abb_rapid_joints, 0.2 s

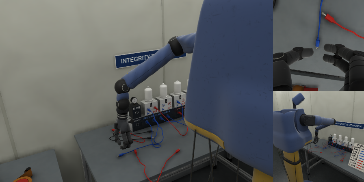R joints 80 6 -114 90 -57 -9 -8, 651 180 70, -1 14 -99, -100 -2 1, 24, tips 0 -24 158, 15 22 160, -15 23 160. Torso joints 934. Base. Camera -361 719 799, 79 -52 -32, -57 -82 -6
MoveAbsJ [80.0,5.5,-113.8,90.4,-57.2,-9.0,-8.0], vmax, fine, tool0;
g_MoveTo 24.1;
Set_thumb [0.0,-24.1,158.4];
Set_index [15.2,22.2,159.9];
Set_middle [-15.2,22.7,159.8];
Set_torso [933.9];
Set_base [0.0,0.0,0.0];

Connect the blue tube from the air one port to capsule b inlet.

MoveAbsJ [77.9,5.0,-114.8,87.7,-55.6,-9.6,-10.0], vmax, fine, tool0;
g_MoveTo 24.4;
Set_thumb [0.0,-24.5,158.4];
Set_index [15.2,22.4,159.9];
Set_middle [-15.2,22.8,159.7];
